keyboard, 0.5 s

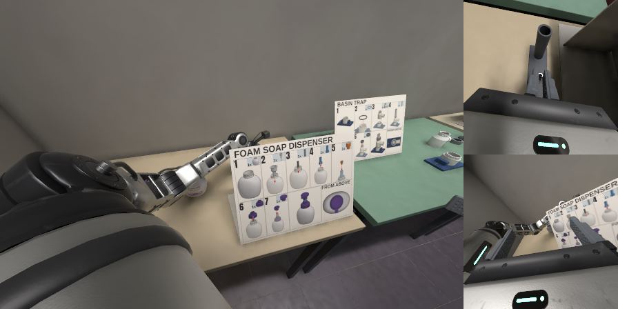R 246 149 72, -64 7 76, 72 40 57, 110. L 176 467 493, 74 67 7, 10 0 -99, 10. Base. Head 43 40. Camera 527, 0 64 77, 100 0 0

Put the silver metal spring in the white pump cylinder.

L> a57 r57 s27 q2 j1 x2
